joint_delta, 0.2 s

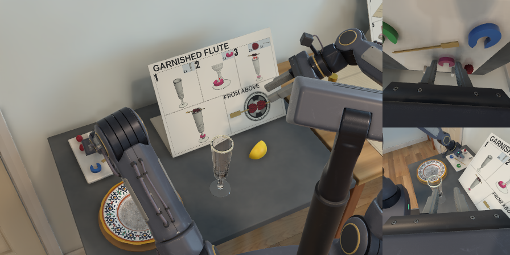R joints 7 11 17 92 32 70 95, 442 -63 326, 8 82 -57, 100 -9 0, 31. L joints 8 39 -20 92 2 4 -12, 618 414 27, 62 16 -77, -25 97 0, 37. Torso joints 455. Base. Camera -421 273 1150, 68 -10 -72, -17 -99 -2

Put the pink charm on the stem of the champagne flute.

L500500499500500501500492 B500500500
